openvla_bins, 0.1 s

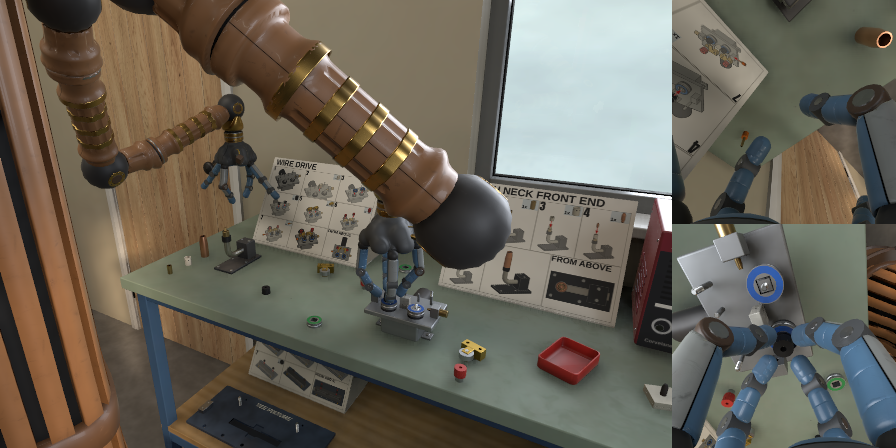R 118 146 1023, 2 94 35, -100 1 2, 29, tips 0 -24 179, 24 0 179, 0 24 178, -24 0 179. L -319 -94 1509, 1 94 35, -44 32 -84, 51, tips 0 35 179, 145 0 158, 0 -35 179, -145 0 158. Base. Camera 606, -1 -94 -35

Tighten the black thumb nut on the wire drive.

129 129 128 126 89 113 38 128 128 128 128 128 128 128 128 128 128 128 128 128 128 128 128 128 128 66 128 128 128 128 128 128 128 128 128 128 128 128 128 128 128
